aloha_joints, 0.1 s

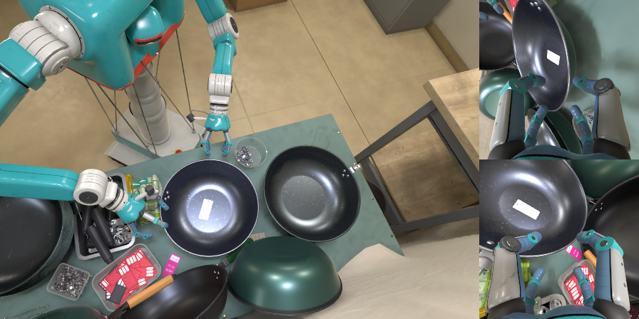R joints -23 78 -1 123 -140 34 -43, 398 -475 133, 72 6 -69, -1 -99 -10, 73, tips 0 -43 123, 43 0 123, 0 43 123, -43 0 123. L joints 48 -2 -51 81 -148 58 -129, 445 -189 130, 32 -67 -67, -84 12 -52, 59, tips 0 36 123, 36 0 123, 0 -36 123, -36 0 123. Torso joints 430. Camera 577 -544 987, -5 39 -92, 89 43 13
[0.838, -0.041, -0.896, 1.412, -2.580, 1.014, -2.258, 0.47, 0.000, 0.036, 0.123, 0.036, 0.000, 0.123, 0.000, -0.036, 0.123, -0.036, 0.000, 0.123, -0.393, 1.362, -0.019, 2.143, -2.447, 0.601, -0.743, 0.58, 0.000, -0.043, 0.123, 0.043, 0.000, 0.123, 0.000, 0.043, 0.123, -0.043, 0.000, 0.123, 0.430]

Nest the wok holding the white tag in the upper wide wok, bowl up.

[0.827, -0.047, -0.910, 1.397, -2.591, 0.993, -2.257, 0.39, 0.000, 0.030, 0.122, 0.029, 0.000, 0.122, 0.000, -0.029, 0.122, -0.029, 0.000, 0.122, -0.370, 1.336, -0.050, 2.127, -2.467, 0.600, -0.753, 0.51, 0.000, -0.038, 0.123, 0.038, 0.000, 0.123, 0.000, 0.038, 0.123, -0.038, 0.000, 0.123, 0.430]
